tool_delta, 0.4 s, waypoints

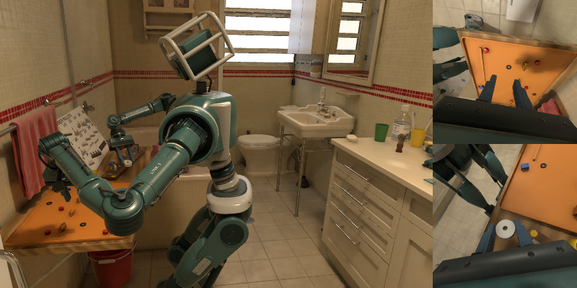R -408 505 1314, 40 79 -47, -76 0 -65, 39. L -431 444 838, -1 93 36, -100 0 -4, 36. Base. Camera 590, 0 30 95, 100 -2 0

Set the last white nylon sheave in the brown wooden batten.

R435434421483463532495 L500500500 B500500500
